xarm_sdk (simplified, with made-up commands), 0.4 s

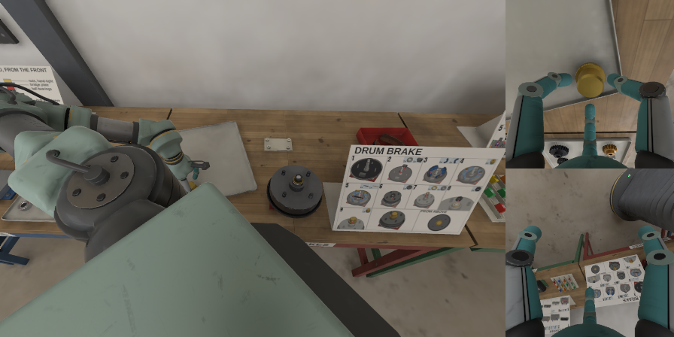R 362 -405 460, 0 0 -100, 0 100 0, 142, tips 0 -82 147, 71 41 147, -71 41 147. L 153 497 58, 0 0 -100, -26 -96 0, 59, tips 0 37 146, 32 -19 146, -33 -19 146. Base. Head 48 54. Camera 71 55 680, 39 44 -81, 74 -67 0
right.set_servo_cartesian([362.5, -404.9, 459.8, 180.0, 0.0, 179.9])
right.set_gripper_position(850)
right.move_thumb(0.0, -81.8, 146.7)
right.move_index(70.7, 40.8, 146.7)
right.move_middle(-70.8, 40.8, 146.7)
left.set_servo_cartesian([152.6, 497.3, 57.5, 179.8, -0.2, -15.3])
left.set_gripper_position(355)
left.move_thumb(0.0, 37.5, 146.3)
left.move_index(32.4, -18.9, 146.5)
left.move_middle(-33.2, -18.7, 146.5)
base.move(0.0, 0.0, 0.0)
head.move(47.9, 54.0)

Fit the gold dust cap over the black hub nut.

right.set_servo_cartesian([362.6, -404.9, 459.7, 179.9, -0.1, 179.9])
right.move_index(70.7, 40.7, 146.8)
right.move_middle(-70.7, 40.7, 146.8)
left.set_servo_cartesian([153.4, 494.8, 46.0, 179.8, -0.2, -15.4])
left.set_gripper_position(356)
left.move_thumb(0.0, 37.2, 146.2)
left.move_index(32.0, -19.0, 146.3)
left.move_middle(-33.6, -18.4, 146.3)
